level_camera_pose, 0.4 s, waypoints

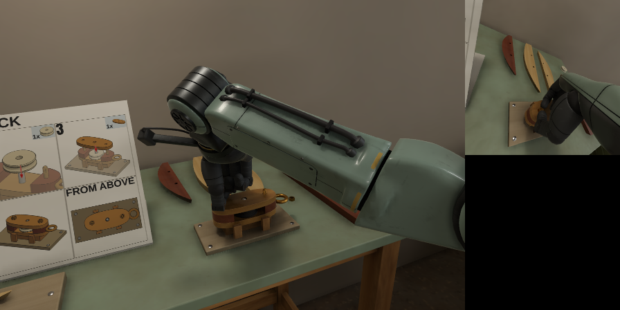R -34 307 532, 0 100 1, 26 0 97, 0, tips 22 41 129, 25 68 131, 8 53 89, -13 48 79. Base. Camera 378, -2 36 93, 100 6 0
R491577383500600501526500597000t500500500i500500500m500500500r500500500 B500500500

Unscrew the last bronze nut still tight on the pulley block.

R491577383500600500507500600000t501505497i501495497m500500498r500501497
